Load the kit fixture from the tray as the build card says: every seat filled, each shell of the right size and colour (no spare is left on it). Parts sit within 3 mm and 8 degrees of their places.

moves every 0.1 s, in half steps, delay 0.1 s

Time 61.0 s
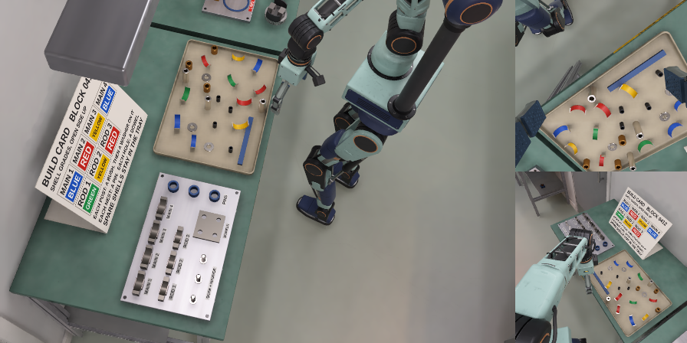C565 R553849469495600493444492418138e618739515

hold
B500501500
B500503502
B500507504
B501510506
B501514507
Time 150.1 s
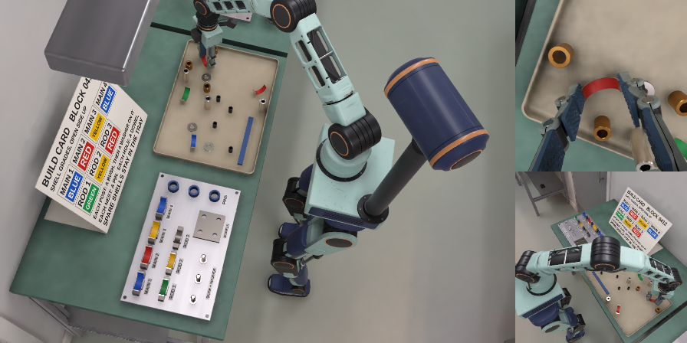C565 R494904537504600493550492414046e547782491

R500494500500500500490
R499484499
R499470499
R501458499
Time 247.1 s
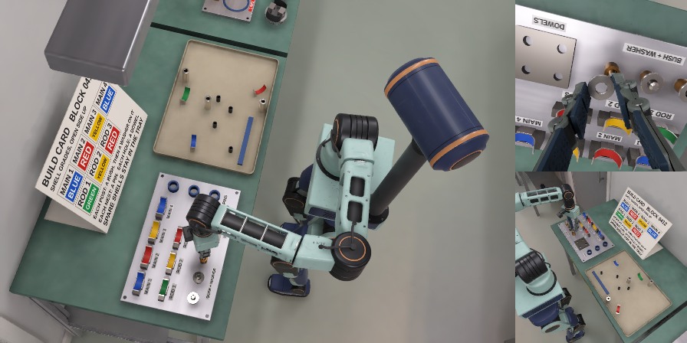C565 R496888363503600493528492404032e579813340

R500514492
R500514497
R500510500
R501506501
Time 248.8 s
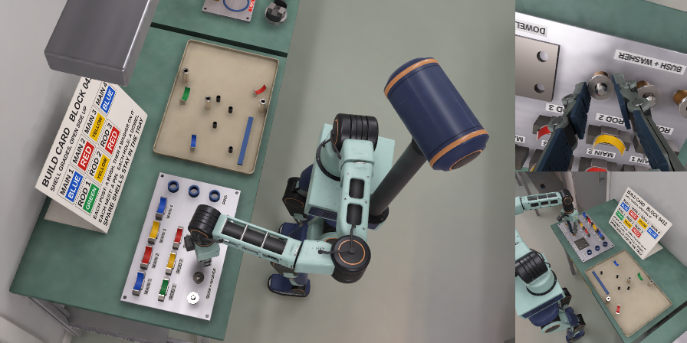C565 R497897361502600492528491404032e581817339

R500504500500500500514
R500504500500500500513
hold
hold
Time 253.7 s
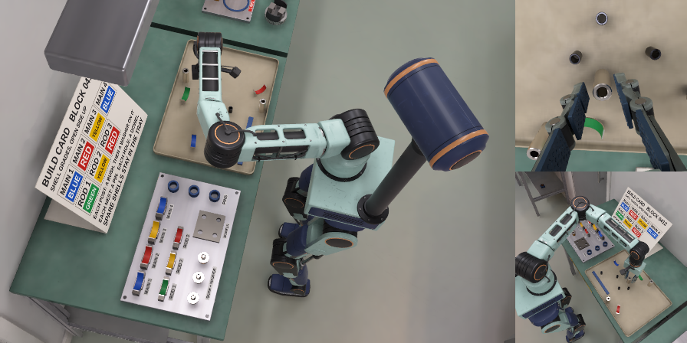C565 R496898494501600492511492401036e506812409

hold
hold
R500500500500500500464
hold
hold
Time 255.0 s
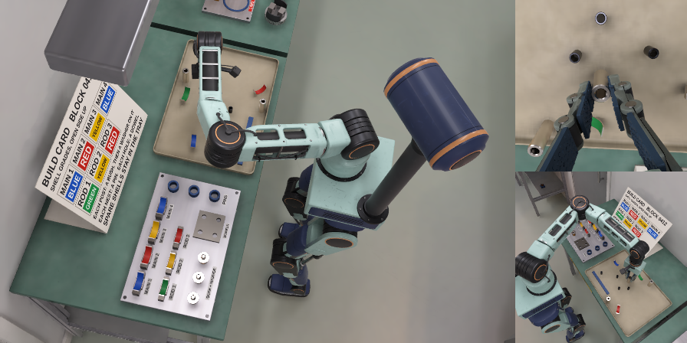C565 R496895493501600492511492401021e507811408

R500466500
R501480499
hold
hold
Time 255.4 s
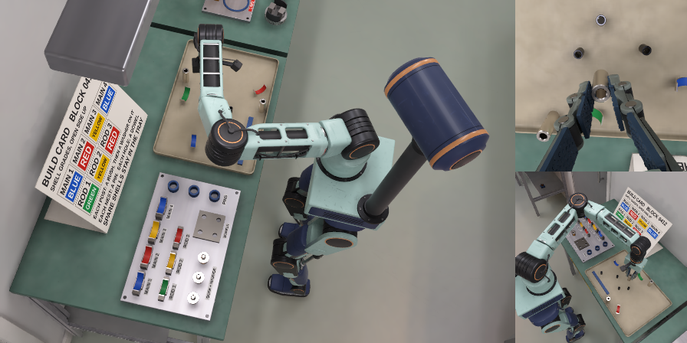C565 R496888493501600492511492401021e508808408

hold
R499490501
R497480500
R496480490
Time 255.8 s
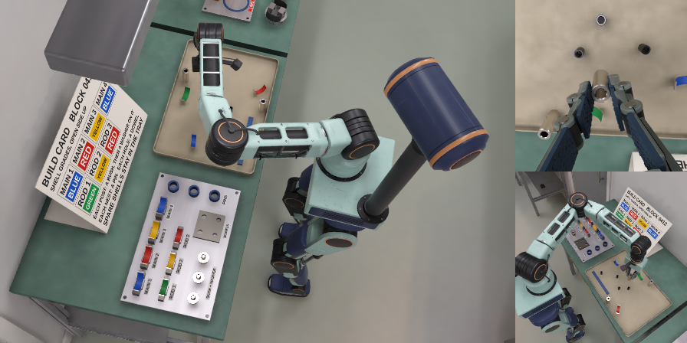C565 R496886493501600492511492401021e508807408

R492486474
R482492450
R474498427e518508438
R470498409
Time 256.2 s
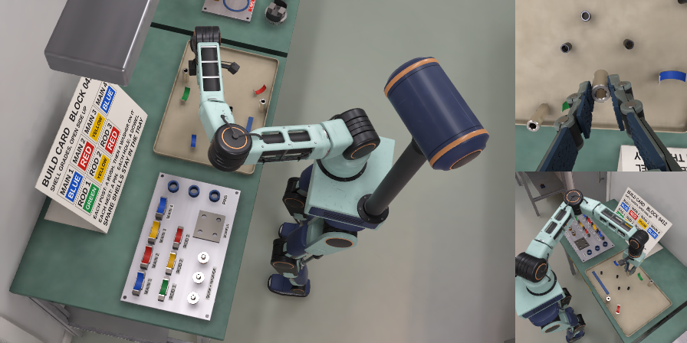C565 R493884486501600492511492401021e510805403

R468498400499500499500
R469498399
R471500398e538506430
R471500398e541512430
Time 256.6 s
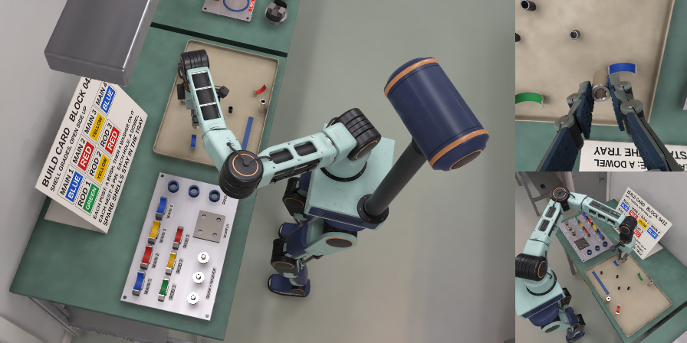C565 R486884464502600492511492401021e516806386

R466500393e545510431
R466500393499500499500
R469498399
R470498403
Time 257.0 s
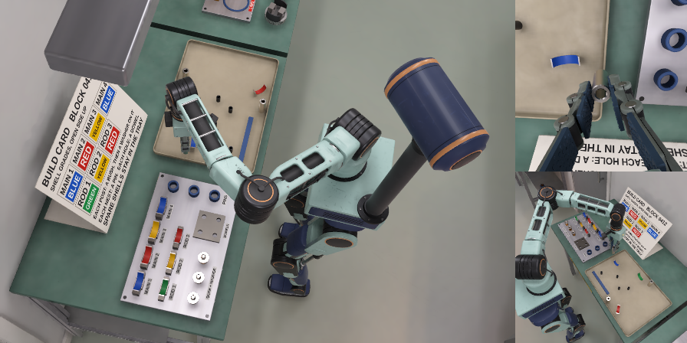C565 R479884442502600492511492401021e526808371

R472500402e537506461
R475500413500500500500e532512467
R478502432e522512476
R485508456
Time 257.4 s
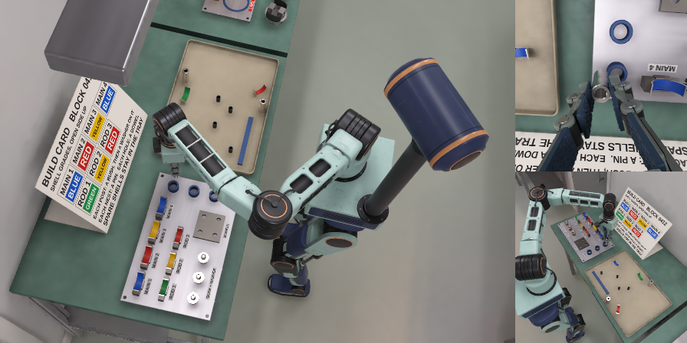C565 R473884422503600493510493401021e534809362

R492516474
R497520491
R500518500
R500512503
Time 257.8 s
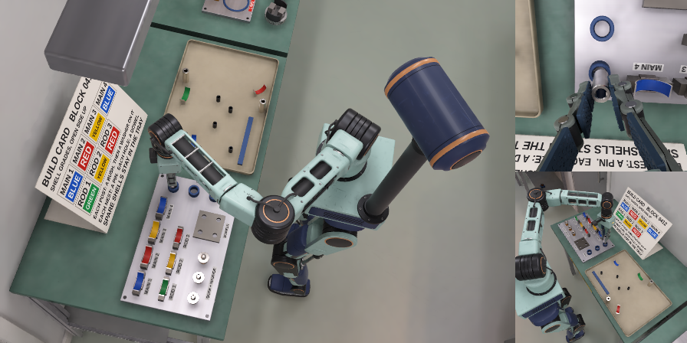C565 R472887417503600492510492401021e536811360

R500506503
hold
R500500500
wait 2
R500504500
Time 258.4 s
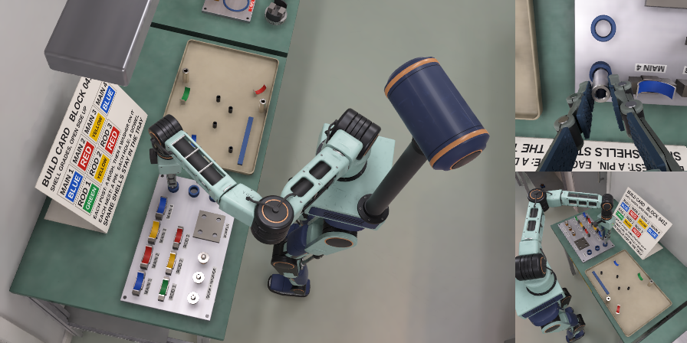C565 R472889418503600492510492401021e535812360

R501508501
R501508501
R500506500
R500504500
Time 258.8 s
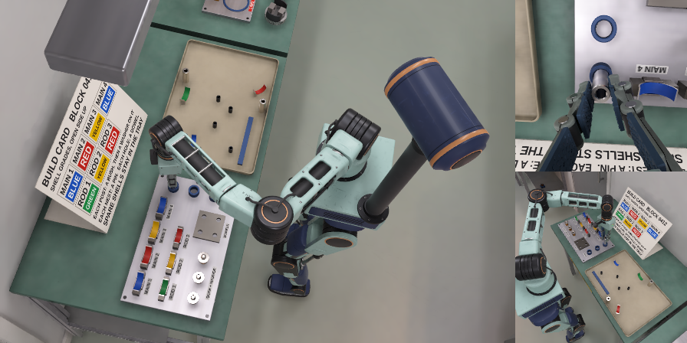C565 R472890418503600492510492401021e535813360

R501502501
R500502503
R499502501
R499504499
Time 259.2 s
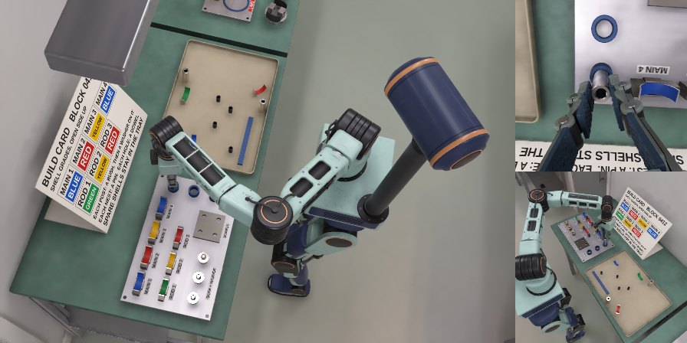C565 R472891418503600492510492401021e535813360

R501504499
hold
hold
hold
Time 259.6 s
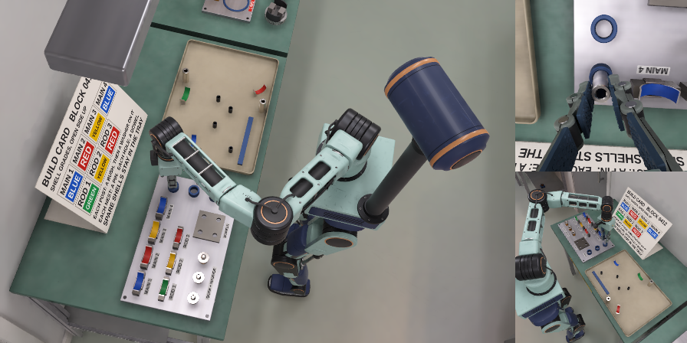C565 R472892418502600492510492401021e535813360

R500506500
R500512500
R499514501
R499512501
R499510501
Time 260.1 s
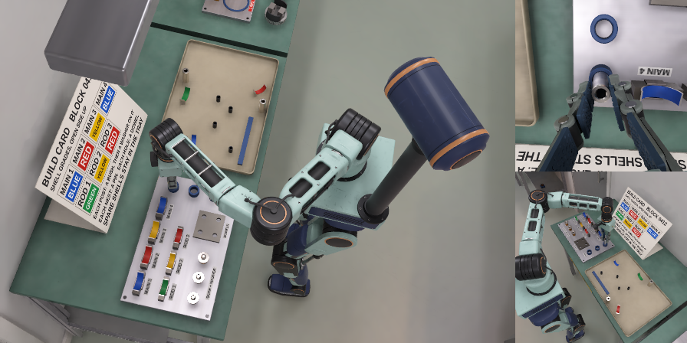C565 R472894418503600492510492401021e535814360

R500506500
hold
R500500500
hold
